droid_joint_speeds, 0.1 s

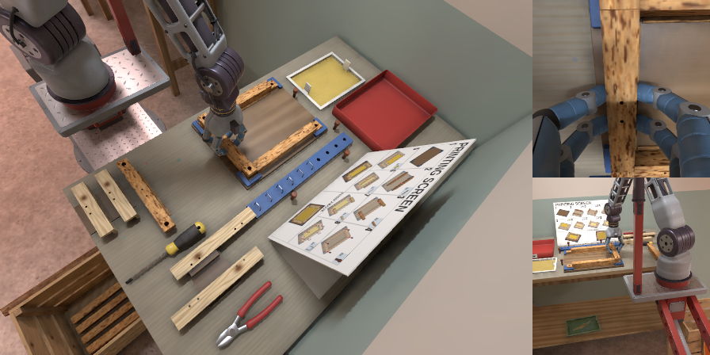R joints -28 26 123 0 31 -63, 693 210 869, 0 0 -100, -1 100 0, 23, tips 18 -19 145, 18 20 146, -18 20 146, -18 -19 145. Torso joints 380. Base. Camera 1036 -15 1505, -27 35 -90, 65 75 10

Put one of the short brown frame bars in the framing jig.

[0.00, 0.01, 0.00, 0.00, -0.01, 0.00, 0.94, 0.000, 0.000, 0.000, 0.000, 0.000, 0.000, 0.000, 0.000, 0.000, 0.000, 0.000, 0.000, 0.000, 0.000, 0.000, 0.00]
